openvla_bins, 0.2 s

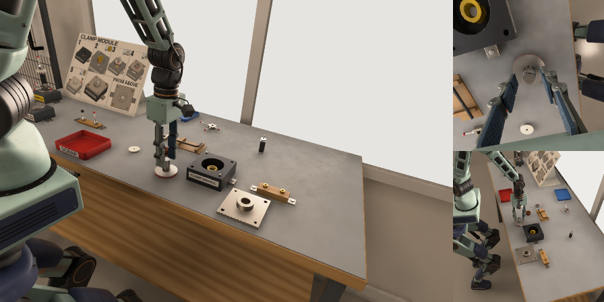R -174 14 767, -11 87 49, -40 41 -82, 44. Base. Camera 468, 11 -86 -49

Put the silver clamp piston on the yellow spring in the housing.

127 134 132 128 128 128 80 128 128 128
